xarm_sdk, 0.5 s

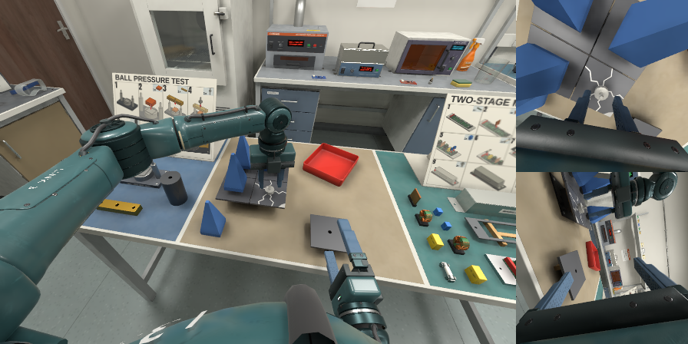R 363 -106 109, 98 17 -4, 4 0 100, 110. L 527 58 96, 0 0 -100, 27 -96 0, 40. Base. Camera 111 15 515, 73 14 -67, 18 -98 0
right.set_servo_cartesian([363.4, -106.4, 109.2, 92.2, -0.2, 100.0])
right.set_gripper_position(850)
left.set_servo_cartesian([527.4, 57.8, 95.7, 179.9, 0.3, 15.7])
left.set_gripper_position(310)
base.move(0.0, 0.0, 0.0)

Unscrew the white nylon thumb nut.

right.set_servo_cartesian([363.6, -106.2, 109.3, 92.2, -0.2, 100.0])
left.set_servo_cartesian([527.2, 58.6, 77.6, 179.8, -0.3, 15.7])
left.set_gripper_position(287)
